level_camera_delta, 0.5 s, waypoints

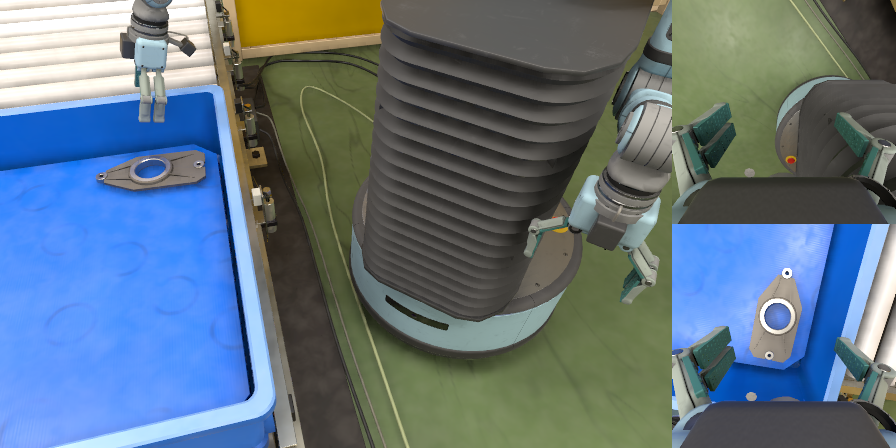R -377 549 845, -28 95 -9, -42 -4 91, 120. L 343 537 416, 0 100 0, -86 0 51, 120. Camera 1011, 1 73 68, 100 -1 0

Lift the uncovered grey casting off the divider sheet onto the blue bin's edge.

R482504470492524512500 L500500500
